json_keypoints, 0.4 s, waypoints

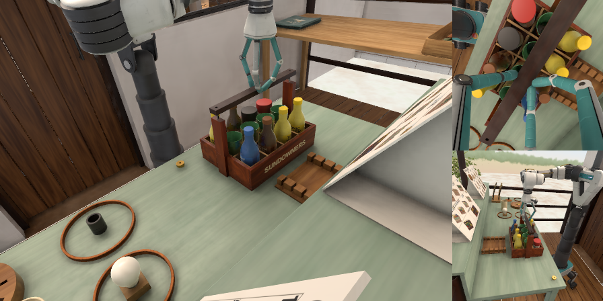R 521 -61 235, -5 2 -100, 94 -33 -5, 21, tips 0 -25 199, 6 11 195, -7 11 195. Base. Camera 819 -732 566, -44 67 -60, 87 48 -9
{"arm": {"points": [527.1, -63.0, 354.4, 502.2, -54.4, 235.5, 540.4, -67.8, 233.5], "thumb": [0.0, -24.5, 199.3], "index": [5.9, 11.1, 195.2], "middle": [-6.5, 11.2, 195.3]}, "base": [0.0, 0.0, 0.000]}

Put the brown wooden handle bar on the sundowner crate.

{"arm": {"points": [526.6, -63.4, 351.2, 508.8, -57.3, 232.0, 532.8, -65.7, 230.7], "thumb": [0.0, -10.5, 195.3], "index": [5.9, 3.6, 194.2], "middle": [-6.5, 4.1, 194.4]}, "base": [0.0, -0.2, 0.000]}
